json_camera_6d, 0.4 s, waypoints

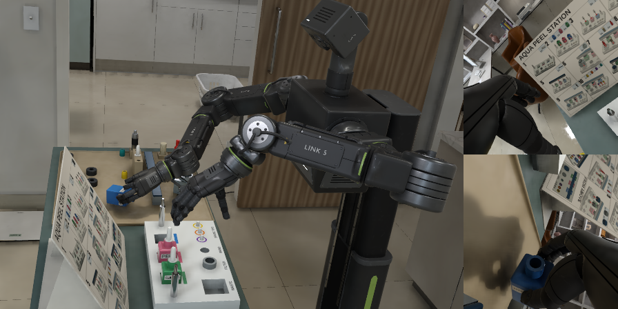R -307 118 1646, -84 33 43, -32 34 -89, 38, tips 13 12 105, 20 63 105, 5 63 105, -8 34 51, -18 33 45. L -59 118 1106, -11 91 39, 97 0 25, 81, tips 13 10 103, 18 -89 104, 3 -90 105, -11 -90 102, -24 -88 86. Base. Camera 836, 11 -91 -39
{"right": {"position": [-0.307, 0.118, 1.646], "rotation": [0.436, 0.881, 0.184, -0.316, 0.342, -0.885], "gripper": 0.038, "thumb": [0.013, 0.012, 0.105], "index": [0.020, 0.063, 0.105], "middle": [0.005, 0.063, 0.105], "ring": [-0.008, 0.034, 0.051], "little": [-0.018, 0.033, 0.045]}, "left": {"position": [-0.059, 0.118, 1.106], "rotation": [-0.229, -0.407, 0.884, 0.967, 0.004, 0.253], "gripper": 0.081, "thumb": [0.013, 0.010, 0.103], "index": [0.018, -0.089, 0.104], "middle": [0.003, -0.090, 0.105], "ring": [-0.011, -0.090, 0.102], "little": [-0.024, -0.088, 0.086]}, "base": [0.000, 0.000, 0.000]}

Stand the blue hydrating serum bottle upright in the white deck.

{"right": {"position": [-0.304, 0.094, 1.635], "rotation": [0.435, 0.881, 0.184, -0.317, 0.341, -0.885], "gripper": 0.024, "thumb": [0.015, 0.040, 0.098], "index": [0.019, 0.049, 0.102], "middle": [0.005, 0.049, 0.101], "ring": [-0.008, 0.034, 0.049], "little": [-0.018, 0.035, 0.043]}, "left": {"position": [-0.059, 0.118, 1.106], "rotation": [-0.229, -0.408, 0.884, 0.967, 0.004, 0.253], "gripper": 0.081, "thumb": [0.013, 0.010, 0.103], "index": [0.018, -0.089, 0.104], "middle": [0.003, -0.090, 0.105], "ring": [-0.011, -0.090, 0.102], "little": [-0.024, -0.088, 0.086]}, "base": [0.000, 0.000, 0.000]}
